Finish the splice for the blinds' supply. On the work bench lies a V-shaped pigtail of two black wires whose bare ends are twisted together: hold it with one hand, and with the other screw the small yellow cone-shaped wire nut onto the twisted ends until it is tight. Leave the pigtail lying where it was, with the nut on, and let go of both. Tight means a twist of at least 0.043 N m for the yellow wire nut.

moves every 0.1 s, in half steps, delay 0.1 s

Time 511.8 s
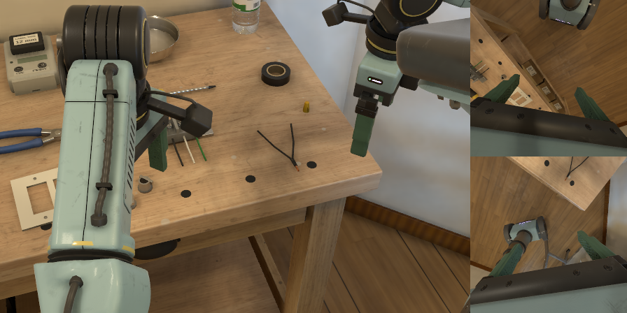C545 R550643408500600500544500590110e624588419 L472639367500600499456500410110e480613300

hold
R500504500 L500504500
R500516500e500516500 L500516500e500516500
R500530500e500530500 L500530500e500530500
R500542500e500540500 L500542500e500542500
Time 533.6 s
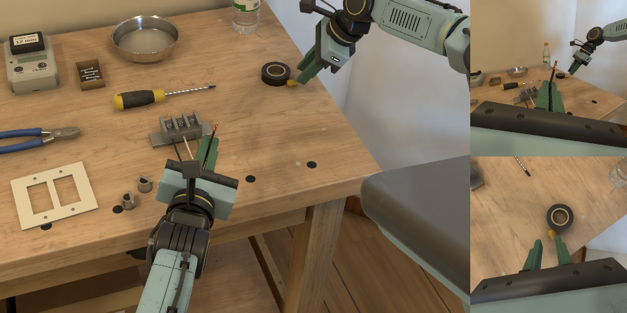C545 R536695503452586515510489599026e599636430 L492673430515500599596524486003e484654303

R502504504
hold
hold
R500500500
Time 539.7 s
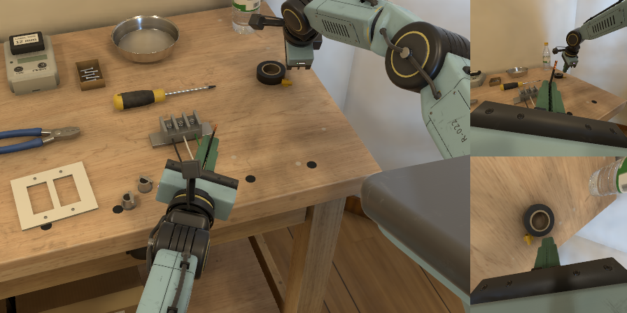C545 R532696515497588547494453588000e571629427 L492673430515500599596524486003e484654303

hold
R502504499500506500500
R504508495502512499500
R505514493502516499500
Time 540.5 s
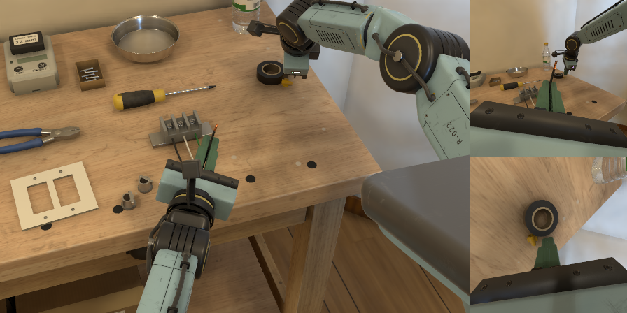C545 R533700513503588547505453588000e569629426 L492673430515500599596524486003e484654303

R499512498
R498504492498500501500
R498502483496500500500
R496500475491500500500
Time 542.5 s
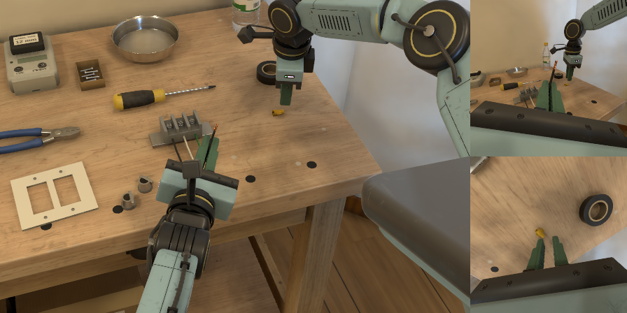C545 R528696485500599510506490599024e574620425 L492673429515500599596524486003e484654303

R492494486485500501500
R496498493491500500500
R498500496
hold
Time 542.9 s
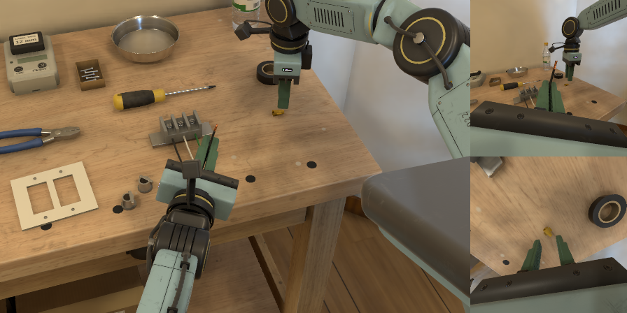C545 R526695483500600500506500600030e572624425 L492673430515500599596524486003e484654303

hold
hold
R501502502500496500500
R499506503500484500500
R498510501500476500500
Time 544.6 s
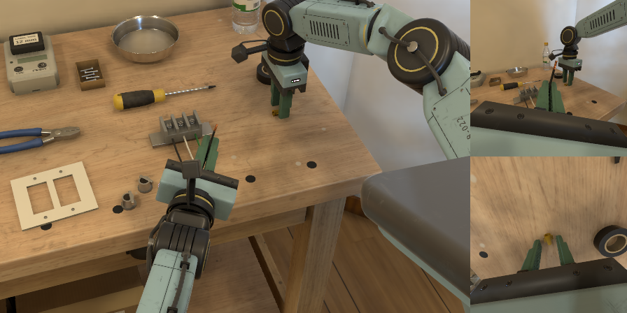C545 R525702483500600500467500594030e571629427 L492673430515500599596524486003e484654303

R500512500
R500510500
R500510500
R500500500
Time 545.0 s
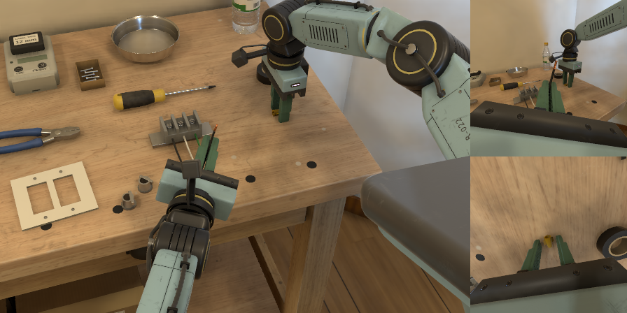C545 R525704483500600500467500594030e571630427 L492673429515500599596524486003e484654303

hold
hold
hold
hold
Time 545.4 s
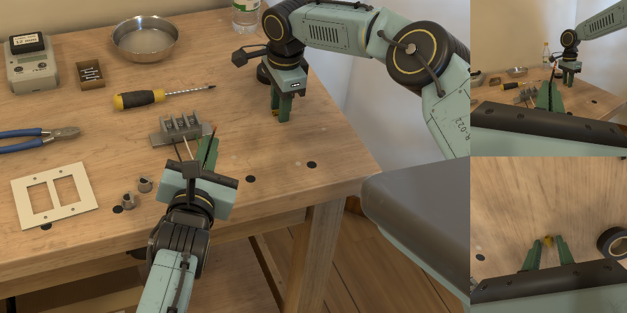C545 R525704483500600500467500594030e571630427 L492673430515500599596524486003e484654303

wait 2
R498500501502500499493
hold
R500500500500500500500
R500500500500500500493
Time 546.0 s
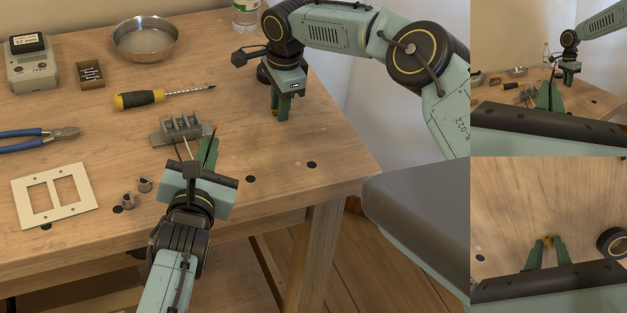C545 R525704483500600501467499594023e571630427 L492673430515500599596524486003e484654303

R500500500
R500500500500500500494
hold
R500500500500500500496
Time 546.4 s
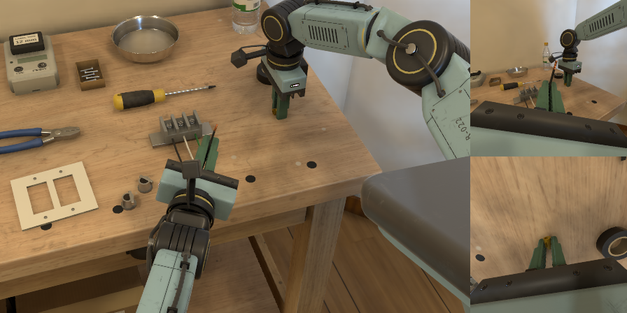C545 R525704483500600501467499594012e571630427 L492673430515500599596524486003e484654303

R500500500
R500500500500500500496
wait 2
R500486500 L499500503501500511500
R500472500 L497500504504500525500
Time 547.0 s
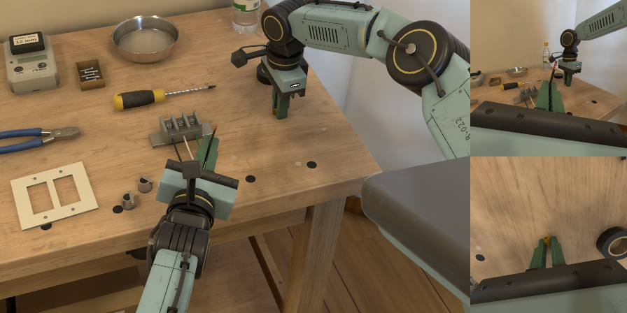C545 R525704483500600501467499594011e571630427 L492673430515500599596524486003e484654303

R499456494498502501500 L498500505507500537500
R498448483498506501500 L495500507506500545500
R494446467500512500500 L495500507508500548500
R488448449499518498500 L495500507509500550500
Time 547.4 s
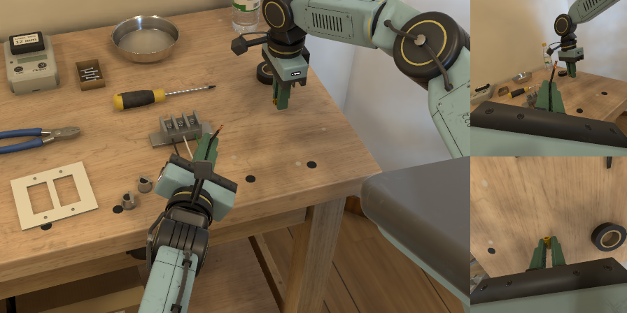C545 R525695481499600500469500595011e573625426 L492673431515500599586548487003e485654305

R485450440499522498500 L495500507508500548500
R484454433498522501500 L495500507506498549500e509492509
R486460432498522501500 L496500509506498549500
R483462432500522500500 L496498509509500550500
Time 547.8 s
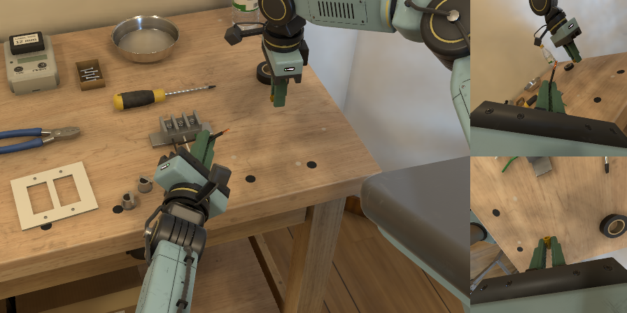C545 R522685469500600500483500599011e579613423 L490673432515500599562578490003e487653306

R479468432500520500500e515468485 L496500509509500550500
R479472432498518501500e511474487 L493502508508500548500
R480478434498516501500e511484492 L495502507508500548500
R477482433498514501500e505488493 L495500507507500546500
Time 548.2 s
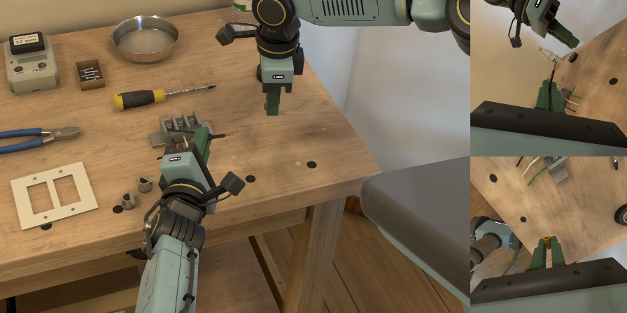C545 R518677452500600500500500600011e583605419 L489673435515500599525597496003e491653309

R475488434497512499500e498490492 L495500507506498536500
R474492435499510498500e495494496 L497498504503500521500
R472494436500510500500e493492495
R473496437498510501500e491494496 L500500500
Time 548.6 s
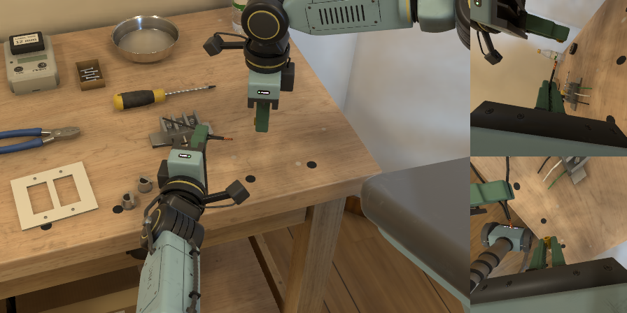C545 R513674438500600500509500600011e582603417 L488673436515501599502600499003e493653310

R478496451498508501500e493502499
R487498468e496502500
R493498483500502500500e497500499
Re500500500
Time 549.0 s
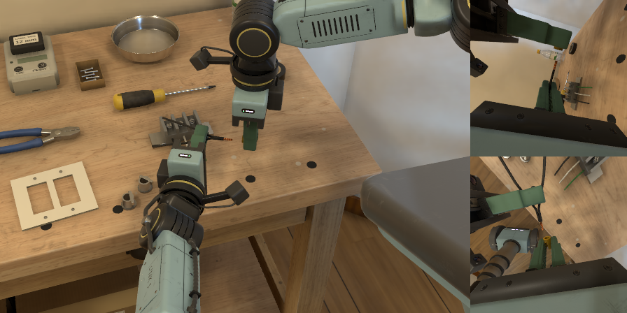C545 R509673429500600500514500599011e581603417 L489673436515501599502600499003e493653310

hold
hold
hold
R496502502
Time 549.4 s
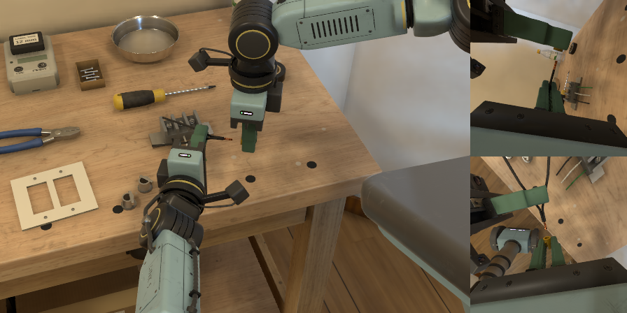C545 R509673428500600500514500599011e581603417 L489673436515501599502600499003e493653310

R493504504
R488502504
R488502502e491510505
R489502501e495512507
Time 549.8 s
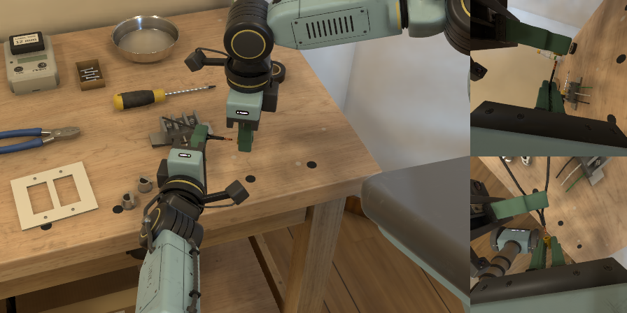C545 R507674429500600500514500599011e579603417 L488673436515501599502600499003e493653310

R490502503e494510506
R490500503
R489500501
R489500501
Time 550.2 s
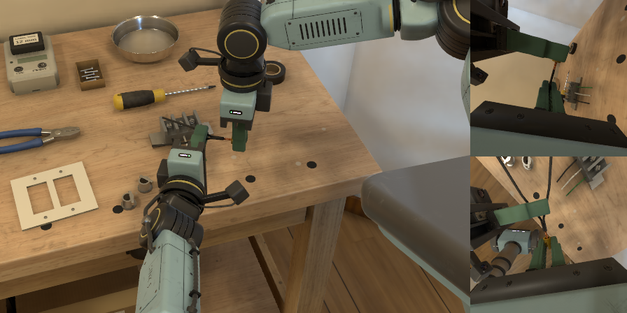C545 R505674429500600500514500599011e577605418 L488673436515501599502600499003e493653310

R489502501
R489500501
R489500501
R489500501
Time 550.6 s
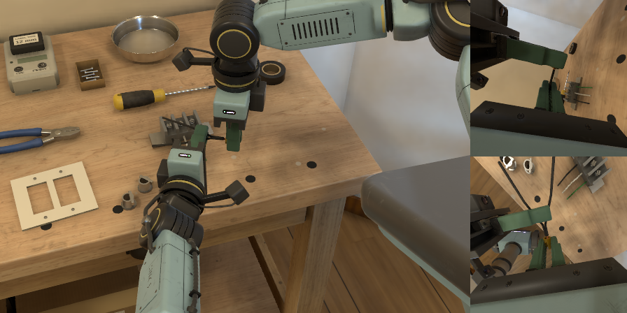C545 R503674429500600500514500599011e575605418 L489673436515501599502600499003e493653310

R489500501
R500500500 L500500500500500500500
hold
hold
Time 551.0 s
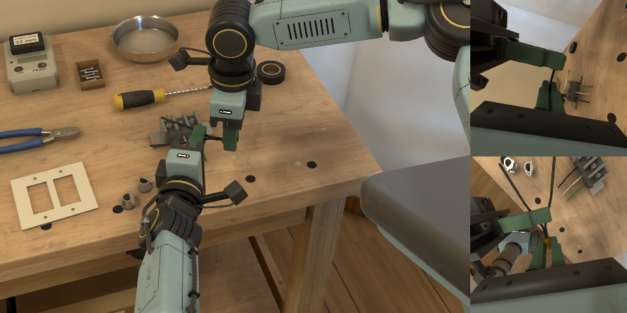C545 R502674429500600500514500599011e574605418 L488673436515501599502600499003e493653310

R500500500 L500500500
hold
hold
R500500500500500500517
hold
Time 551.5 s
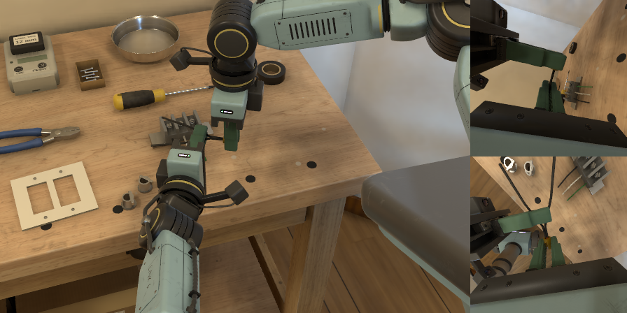C545 R502674429500600500514500599012e574605418 L488673436514501599502600499003e493653310

hold
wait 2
R500490500
R500474500500498500500
R500462500503478505500
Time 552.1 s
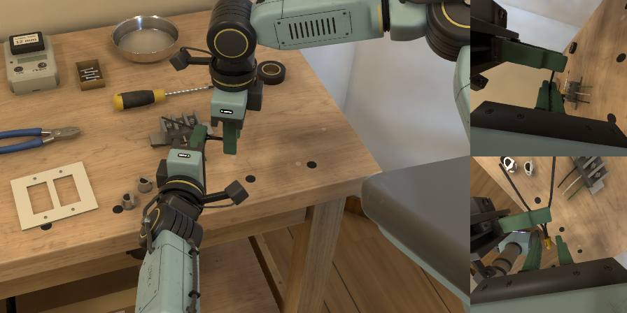C545 R502673429500600500514500599028e574605417 L488673436514501599502600499003e493653310

R497458499507452508500
R497460499508432511500 L502500499499500489500
R496464497511422512500 L504500495496500475500
R499466498511420512500 L505500493492500461500
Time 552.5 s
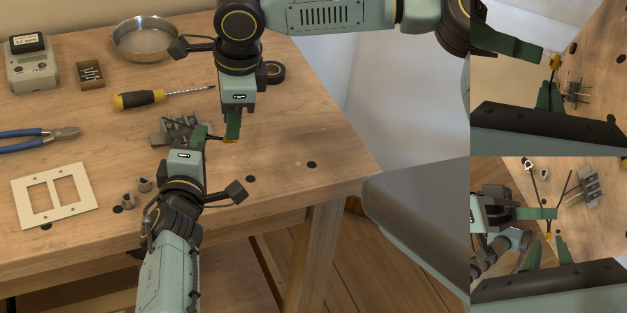C545 R502665429494600503483496598028e578604418 L488673435515501599505600498003e492653310

R498466496511420512500 L506498490493500449500
R496468497511420512500 L508500489493500445500
R497470495513418511500 L507502487492500443500
R498482492519420510500 L507500487492500443500
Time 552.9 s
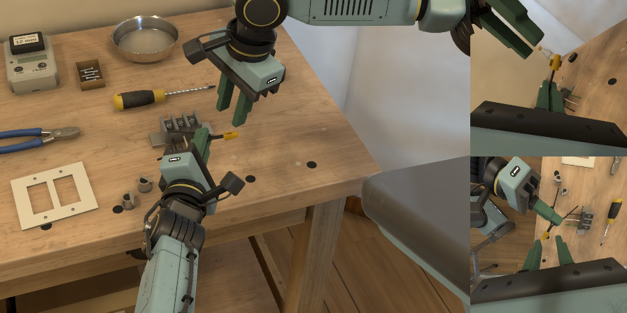C545 R501657429481598504431484570028e585606420 L490673433515501599540592494003e489653308

R498494492526422511500 L508498489492500443500
R500500491529422512500 L508500489490500444500e487498493
R500500491528424510500 L506500490491500446500
R499500489528424510500 L507498492494500455500
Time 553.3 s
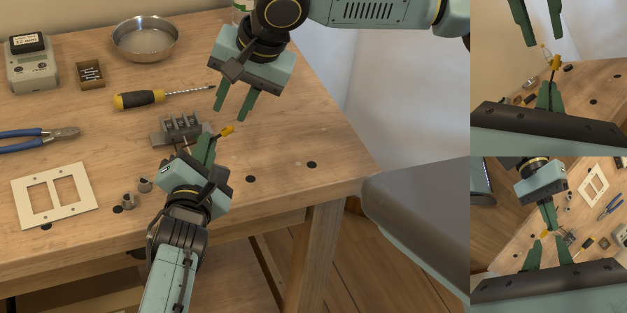C545 R501655427470595507406469515028e592610422 L491673431514500599575566489003e485654305

R499500489528424510500 L503500494496500468500
R500500491524436510500 L503500496498500483500
R501500493517456507500
R500500496511476503500
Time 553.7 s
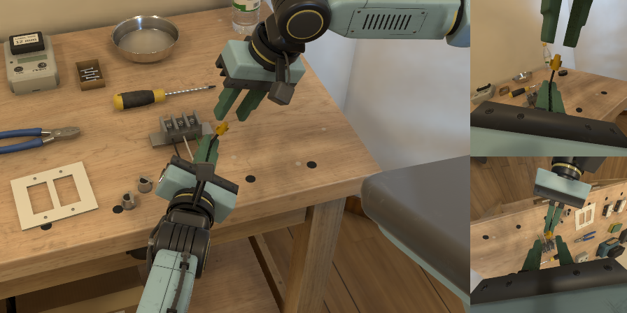C545 R501655425458591507416465459028e597615425 L492673430514500599589544487003e484655303

L497500499500500500500
hold
hold
R498512501497500499503
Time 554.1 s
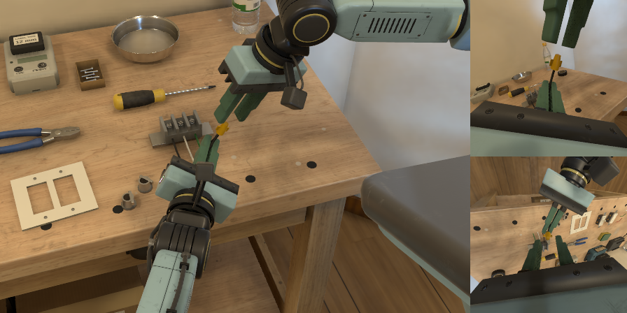C545 R501655424456590507422466448028e598616425 L492673429514500599589544487003e484655303

R495522503
R493522504499500498495
R492518502
hold
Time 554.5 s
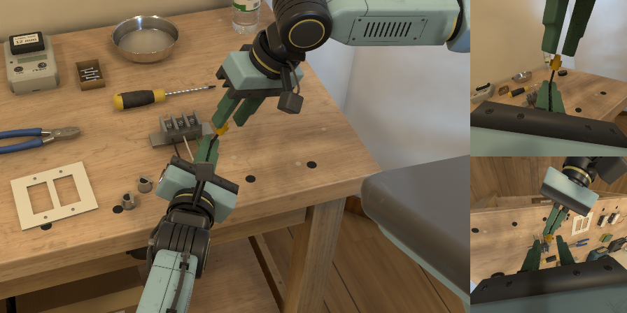C545 R500658425457590506421466448026e597616425 L492673430514500599589544487003e484655303

R500504500
hold
R500500500500500500474
hold
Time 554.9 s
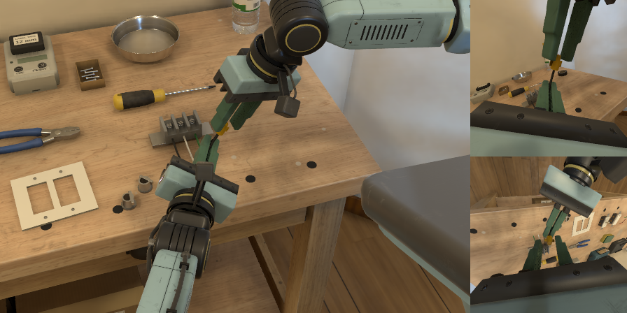C545 R499659425457590506421466448026e597617425 L492673429514500599589544487003e484655303

hold
hold
hold
hold
R500502500481538503500
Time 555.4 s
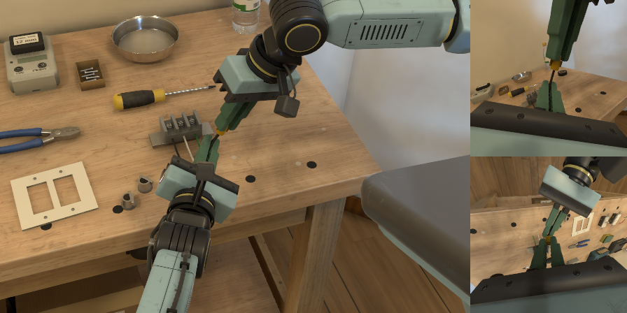C545 R499659425457590506422466448009e597617425 L492673430514500599589544487003e484655303

R500502500463578507500e502500499
R500502500457592505500
R500500500457594505500
R500500500455594506500
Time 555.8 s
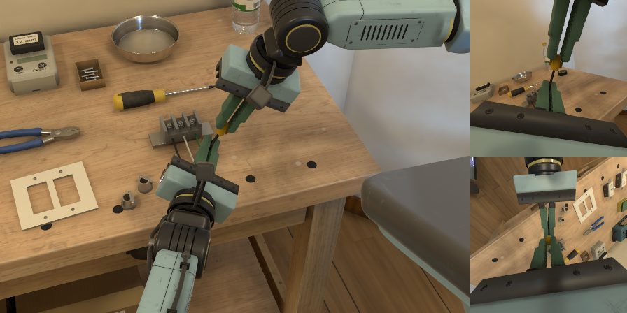C545 R499660425457590506410456506009e597616425 L492673430514500599589544487003e484655303

R500502500455594506500
R501502502455594506500e499496498
R501502502455594506500
R501502502455592506500
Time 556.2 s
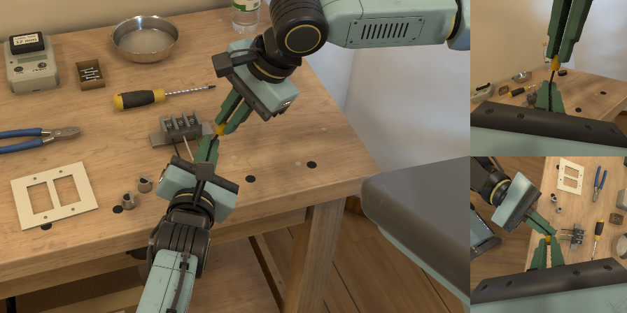C545 R499660425457590506442467575009e597614424 L492673430514500599589544487003e484655303

R500500500455592506500
R500500500455594506500
R500502500457594505500
R501502502457594505500
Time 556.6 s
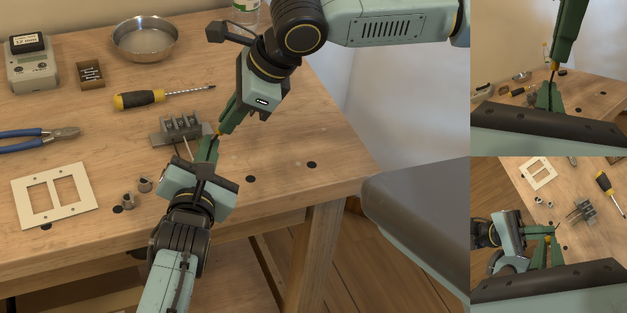C545 R499660425456590505508498600009e597612423 L492673430514500599589544487003e484655303

R501500502455594506500
R501500502456594508500e500492496
R501502502456594508500
R501502502455594506500
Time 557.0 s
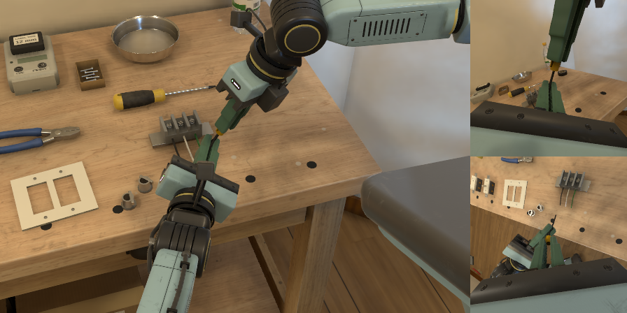C545 R499660424456590506569529567009e597609422 L492673430514500599589544487003e484655303

R499502503455594506500
R499500503457594505500
R501500502457592505500
R501500502456594508500
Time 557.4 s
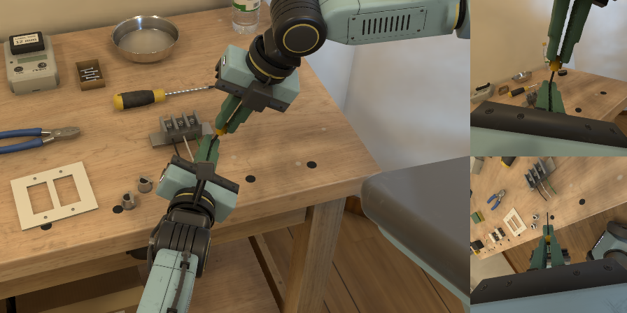C545 R499660425457590505590543495009e597605420 L492673430514500599589544487003e484655303

R501502502456594508500
R501502502457594505500
R501500502457590505500
R501500502466574505500
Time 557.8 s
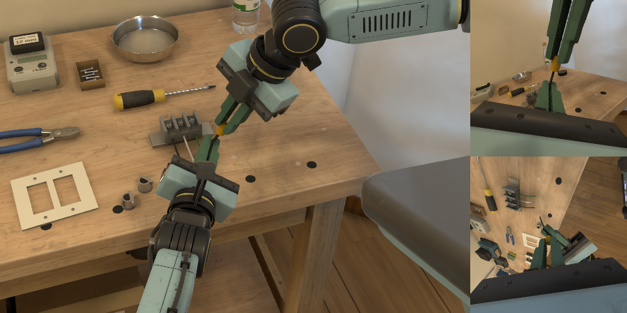C545 R499660424457590505559533426009e596601417 L492673430514500599589544487003e484655303

R501500502477554503519
R501502502487528500500
hold
hold
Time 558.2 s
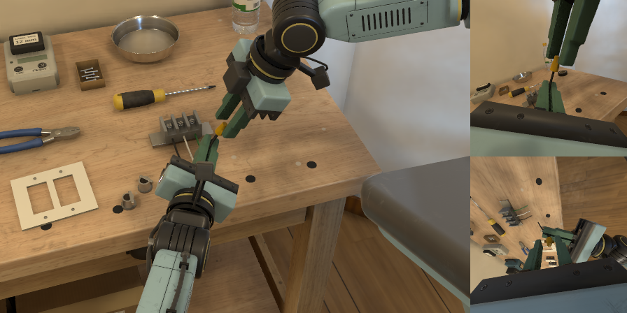C545 R499660425457590505531520407028e595597414 L492673429514500599589544487003e484655303

hold
hold
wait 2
R500500500521460497500
R500500500540418494500
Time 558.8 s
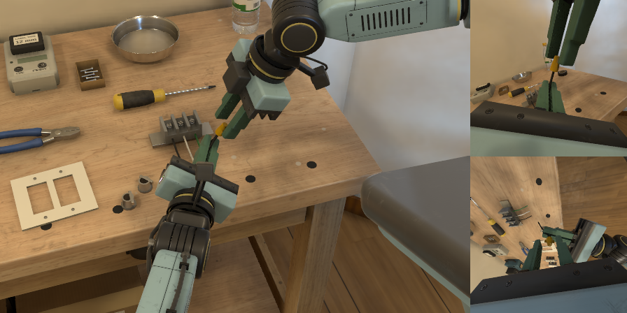C545 R499660425457590505531520407028e595597414 L492673429514500599589544487003e484655303

R500500500544404492500
R500500500544406492500
R499500498546406493500
R499500498546404493500
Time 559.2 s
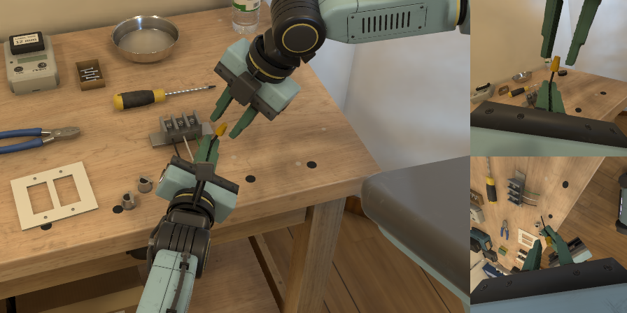C545 R499660425457590506579541455028e596603418 L492673430514500599589544487003e484655303

R500500500544404492500
R501500502544404492500
R500500500546404493500
R500500500546404493500
